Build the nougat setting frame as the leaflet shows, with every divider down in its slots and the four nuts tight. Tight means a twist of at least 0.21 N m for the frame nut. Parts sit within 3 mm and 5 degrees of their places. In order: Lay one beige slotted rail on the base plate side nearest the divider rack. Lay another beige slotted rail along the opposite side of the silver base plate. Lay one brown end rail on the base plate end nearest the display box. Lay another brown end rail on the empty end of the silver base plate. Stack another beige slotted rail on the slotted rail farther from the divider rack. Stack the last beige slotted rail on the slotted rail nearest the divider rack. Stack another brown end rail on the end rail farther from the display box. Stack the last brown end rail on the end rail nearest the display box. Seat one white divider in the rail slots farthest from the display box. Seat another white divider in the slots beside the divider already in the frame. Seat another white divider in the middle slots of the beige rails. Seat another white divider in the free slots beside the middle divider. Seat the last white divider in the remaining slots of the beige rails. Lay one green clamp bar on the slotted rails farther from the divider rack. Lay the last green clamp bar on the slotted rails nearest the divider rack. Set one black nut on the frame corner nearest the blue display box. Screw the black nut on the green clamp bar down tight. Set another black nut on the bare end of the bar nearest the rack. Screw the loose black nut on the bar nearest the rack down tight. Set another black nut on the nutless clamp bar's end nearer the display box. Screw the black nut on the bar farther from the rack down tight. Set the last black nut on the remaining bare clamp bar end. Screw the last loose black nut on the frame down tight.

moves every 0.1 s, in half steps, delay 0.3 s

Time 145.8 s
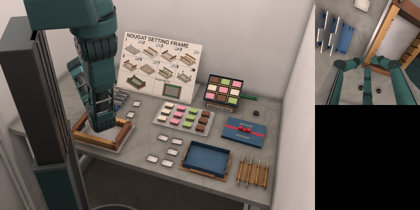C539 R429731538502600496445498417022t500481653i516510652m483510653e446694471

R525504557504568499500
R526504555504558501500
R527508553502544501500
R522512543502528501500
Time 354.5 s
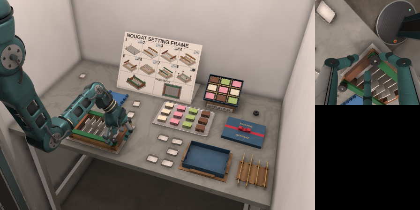C539 R454739489500600499401500512053t500467652i533519653m471516652e407682432

R520502433i500500499
R548500451t500508499i501500500
R559496497
R551498538t500501500
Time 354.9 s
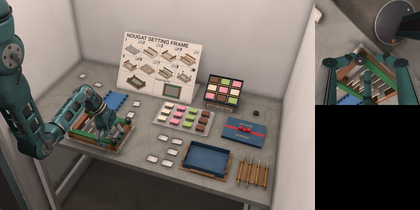C539 R450739479500600500401500512051t500465653i529516652m471517653e402684422

R524500561t500499500m508496498
R484502562
R451500533m501499500
R434498504i493496499
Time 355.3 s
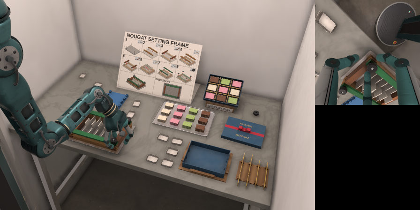C539 R458738484500600500401500512051t500467653i529517653m470517653e407683430

R448500464i494496499
R478504439i498499500
R519508435t500504499
R549504454t500508498
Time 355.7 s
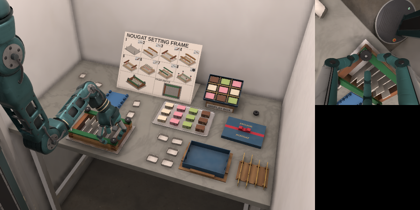C539 R448738486501600501401501512053t500463653i529517653m471517653e404683427

R561500499t500503499
R552500536
R513502539
R470500523498496499500t500499500
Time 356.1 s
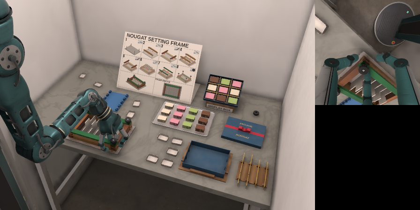C539 R455739478499600501401499512054t500467652i529517653m466520654e404683424

R465498504500468500500
R483496495502438499500
R495498494502426501500
R501500498500424500500
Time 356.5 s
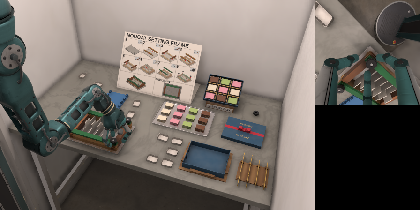C539 R454739484499600499400499502050t500466652i529517653m471517653e405683426

R503500503500422500500
R503502503502428501500
R504500501502454499500
hold
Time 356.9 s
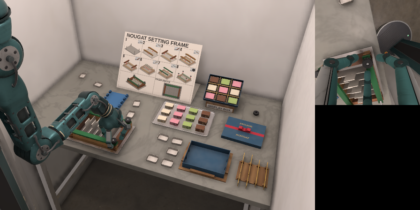C539 R453739483500600499415499448051t500466652i529517653m471517653e401684420

hold
hold
R501500498t500502501i497498500m503498500
R499498496499500502500t500504501i495497500m505497500
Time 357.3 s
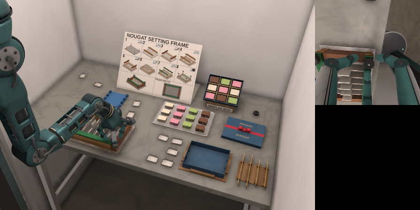C539 R453739483500600500427500432051t500466652i529517653m471517653e401684419

Rt500505500i495497500m505497500
R499500498500504500500t500506500i495497500m505497500
R498500499500526500500t500506500i495497500m505497500
R500500500500550500500t500505500i495497500m505497500
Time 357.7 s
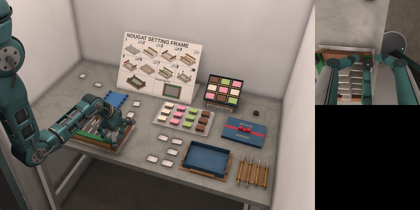C539 R453738483499600500427500432042t500470653i525514653m475514653e400684418

R502498501500562500500t500506500i495497500m505497500
R502498501500564500500t500506500i495497500m505497500
R499500502498564499500t500506500i495497500m505497500
R499500502498564499500t500501499i495497499m501499499
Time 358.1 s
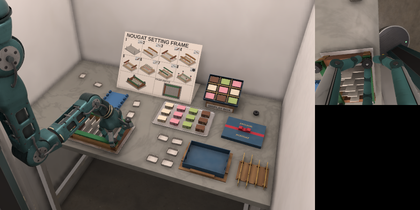C539 R453738482499600500410500457029t500477653i519511653m481511653e401684420

R500500500500564500500t500507497i490494495m510494495
R499500502500566500500t500520490i475486484m525486484
R501500502500564500500t500530482i465480471m537479471
R501498502500564500500t500531480i463479468m539478468
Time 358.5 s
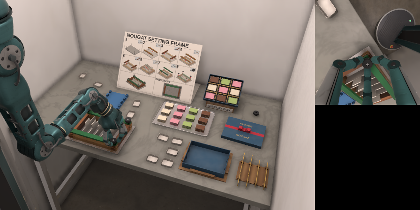C539 R453738482500600500400500504024t500480653i517510653m482511653e404683425

R501498502500564500500
R501498502499564502500
R501498502499566502500
R502496501500562500500
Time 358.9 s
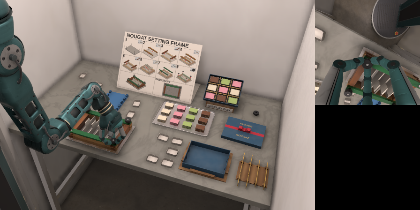C539 R453739482500600500413500550020t500482652i515509652m483510652e408682432

R502496501500538500500
hold
R502496501500504500500
hold
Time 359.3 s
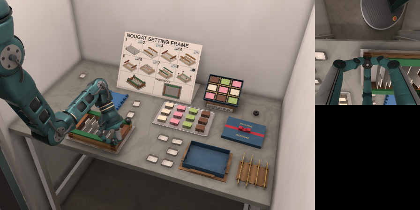C539 R453739482500600500439500579020t500482651i515509652m483510652e411681438

hold
Rt500523487i470483478m530483478
Rt500508497i489494495m511493495
Rt500499500i501500500m500500501
Rt500499500m499501500
Rt500499499i501500499m499501499
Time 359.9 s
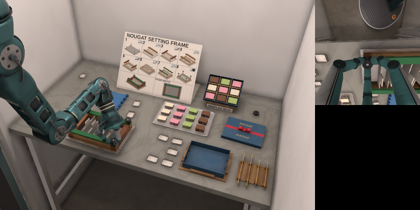C539 R453739482500600500440500580020t500482652i516509652m483510652e411681438

R500500500t500498499i501500499m499501499
Rt500494500i505503499m495503499
Rt500494501i505503500m495503500
hold
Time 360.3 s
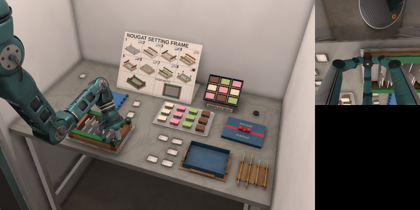C539 R453738482500600500440500580026t500480652i519511653m481511653e411681438

hold
R498500499499494502500
R500500500499466502500
R500502500500436500500
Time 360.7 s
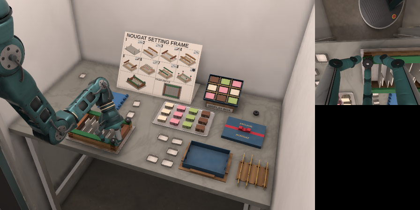C539 R453738483500600500440500580037t500474652i523513653m477513652e411681438

R498502499500422500500
R498500499501420498500
R499500498502420499500
R501500498502426501500
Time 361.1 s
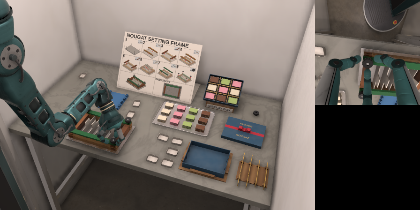C539 R453738483499600500418500557038t500474652i524514653m476514652e408682433

R502500501500454500500
R500500500
hold
hold
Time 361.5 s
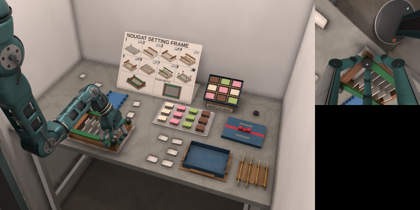C539 R453738482499600500400499506038t500473652i524514653m476514652e405683426

Rt500503500i497498500m502499500
Rt500505500i495497500m504497500
Rt500505500
Rt500505500i495497500m504497500
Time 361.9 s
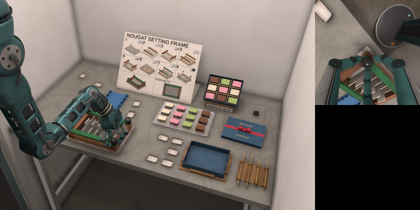C539 R453738483500600500400500503037t500474652i524514653m476514652e404683425

Rt500505500i495497500m504497500
Rt500500499i495497500m504497500
R500500500500504500500t500502499i498499499m502499499
R500500500500524500500t500514493i483490490m516491491
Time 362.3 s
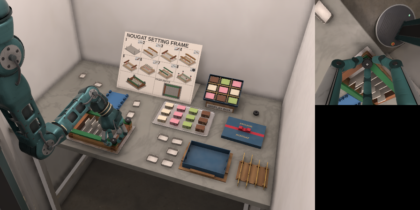C539 R453738482500600500400500503026t500479653i518511653m481511653e404683425

R500500500500548500500t500526486i470483478m529483479
R502500501500558500500t500533480i463478468m537478469
R502498501500560500500t500531481i464479470
R500498500500560500500i464479470m536479471
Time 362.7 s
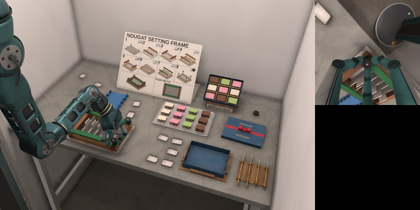C539 R453738482500600500401500515022t500480652i516509652m482510652e405683428

R500498500500558500500
R502498501500546500500
R500500500500488500500
hold
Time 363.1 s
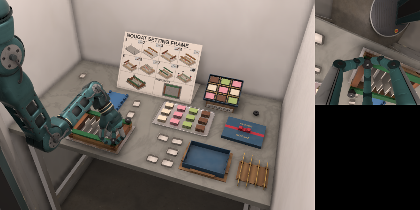C539 R453739482500600500417500556020t500482651i516509652m483510651e409682434

hold
hold
hold
R500500500500488500500
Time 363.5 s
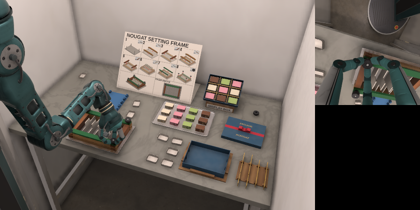C539 R453739482500600500417500555020t500482651i516509652m483510651e408682433

R498500499500478500500
R498500499500482500500
hold
hold
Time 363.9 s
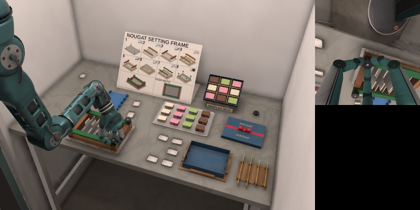C539 R453739482500600500414499551020t500482651i516509652m483510651e408682432

hold
hold
Rt500516492i479488487m521488488
Rt500501500i499500500m501500500
Rt500499500i501500500m499500500
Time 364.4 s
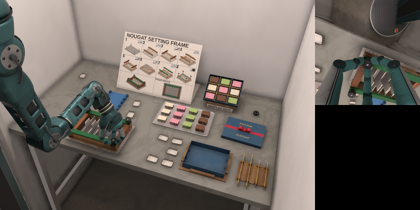C539 R453739482500600500412500547022t500481652i516509652m482510652e407682432

Rt500499500i501501500m499500500
Rt500499499m499500499
R500500500t500498499i502501499m499501499
Rt500494500i506504500m495503500
Rt500492500m494503500
Rt500495501m497502501
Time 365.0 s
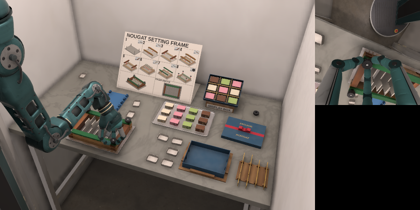C539 R453739482500600500411499546027t500479651i518510652m480512652e407682432

hold
R500494500
R499482502
R500474500
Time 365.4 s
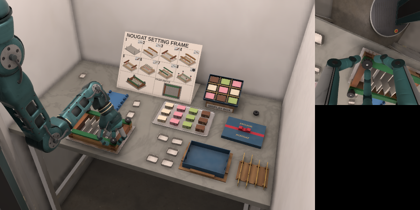C539 R453739482500600500411499546039t500472652i524514652m476514652e407682432

R501474496
R511478484
R523484465
R533492443500496500500
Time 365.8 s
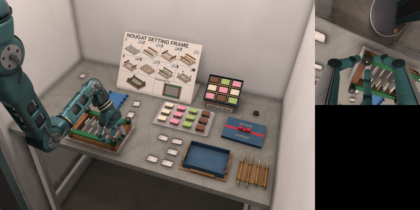C539 R453734482500600500411500546039t500472652i524514652m476514653e407682432

R542494423500494500500
R547496410500492500500
R549498406499492498500
R550498406499492498500
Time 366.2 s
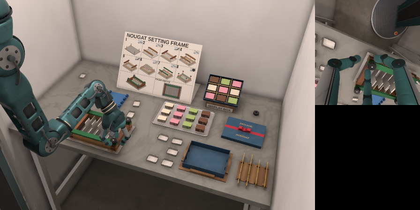C539 R460732471499600501410499544039t500472652i524514652m476514653e406683425

R552498409499492498500
R553502411499492498500
R551506413499492498500
R545512419498492499500
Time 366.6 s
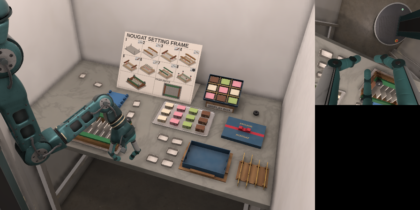C539 R471731451499600501408499539039t500472652i524514652m476514653e402684419

R539518432
R529520452501498498500
R514520473
R505516489
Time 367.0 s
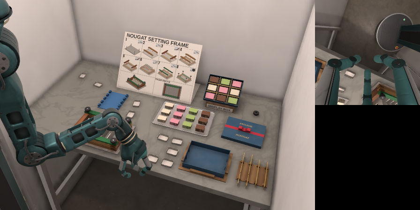C539 R480733433499600500406499534039t500472652i524514652m476514653e402684419

R501506498498500499500
hold
R502500501
hold
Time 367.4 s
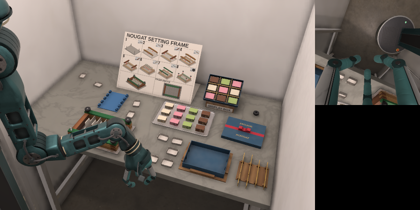C539 R482737430500600500406500533039t500472652i524514652m476514653e402684419

R500500500
B503500500
B510500499
B521500497
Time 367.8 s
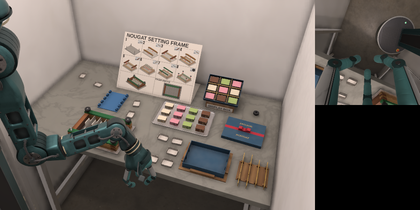C539 R483737430500600500406500533039t500472652i524514652m476514653e402684419

B533500496
B544500495
B552500494
B559500493
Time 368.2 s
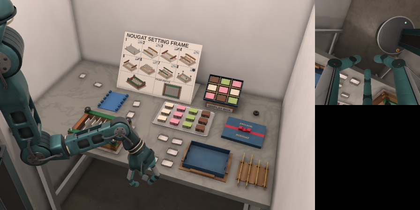C539 R490736430501600500406501534039t500472652i524514652m476514653e410684420

B563500492
B566499492
B567499492
B565500493
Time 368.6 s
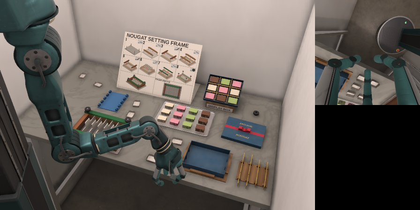C539 R515737431500600500407500536039t500472652i524514652m476514653e435684423

B561500494
B555500493
B548500493
B539500495
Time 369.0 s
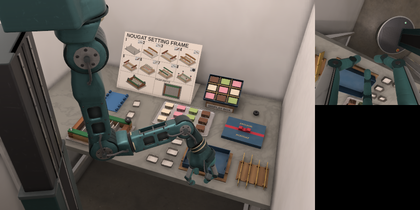C539 R544737432500600500407500538039t500472652i524514652m476514653e463684425

B528500496
B517500498
B507500501
B503500508
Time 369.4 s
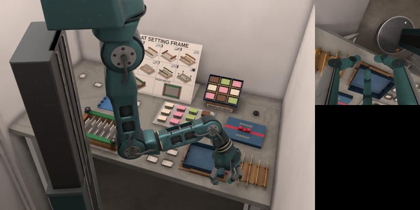C539 R562737432500600500408500539039t500472652i524514652m476514653e480684426

B506500518
B511500529
B516500539
R508504502 B520501548
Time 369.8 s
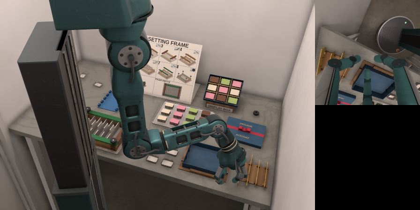C539 R563736434500600500407500537039t500472652i524514652m476514653e483684427

R505502504 B524501556
R501500503500498500500 B527501563
B529502570
R497500501 B531502575
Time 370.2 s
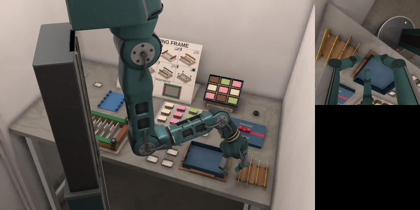C539 R570737449500600500403500524039t500472652i524514652m476514653e491684431

B532502577
B533502579
B534503581
B533503579
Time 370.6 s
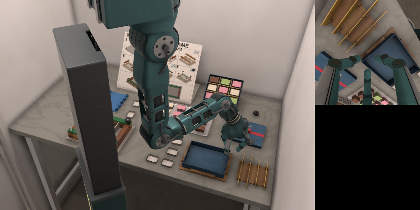C539 R574737475500600500400500502039t500472652i524514652m476514653e501684439

B532502575
B530502570
B528502567
B525502561
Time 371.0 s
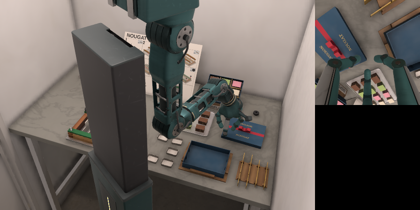C539 R573737503500600500402500478039t500472652i524514652m476514653e511684451

B522501551
B518501541
B514501533
R501498497 B510501523
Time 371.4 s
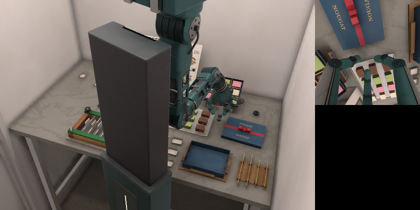C539 R568737524500600500408500461039t500472652i524514652m476514653e516684462

B505501512
hold
hold
hold
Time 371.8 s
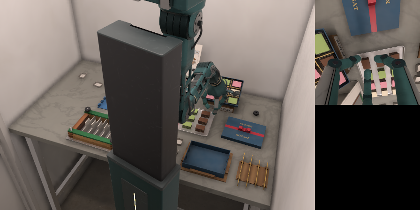C539 R565737533500600500411500454039t500472652i524514652m476514653e517684466

R500500500500502500500
hold
hold
hold
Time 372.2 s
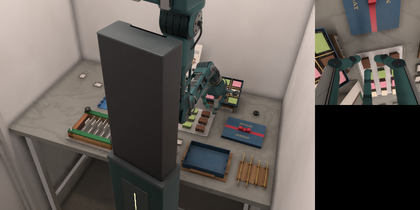C539 R565736532500600500411500454039t500472652i524514652m476514653e517684466

hold
R500488500 B500500500
R504476500
R515462503
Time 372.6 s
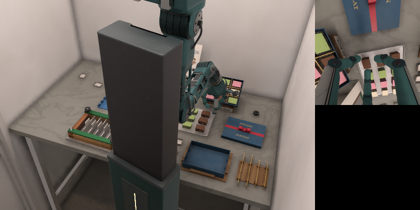C539 R565737532500600500411500455039t500472652i524514652m476514653e517684466

R528454506500502500500
R544456507500504500500
R556466508500508500500
R570478509500512500500
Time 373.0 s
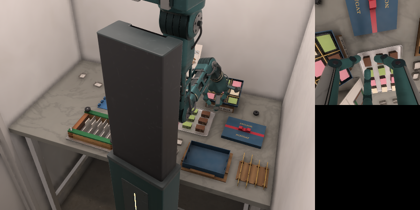C539 R568729533500600501411500455039t500472652i524514652m476514653e519684469

R582488512498514501500
R595492514498518501500
R603494517499520498500
R603498517501518497500
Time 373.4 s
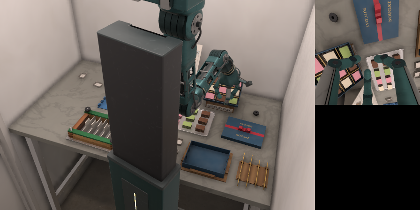C539 R582724535500600500407500462039t500472652i524514652m476514653e527682478

R598504515501516497500
R581512513499516498500
R564520510500514500500
R551530508502510499500
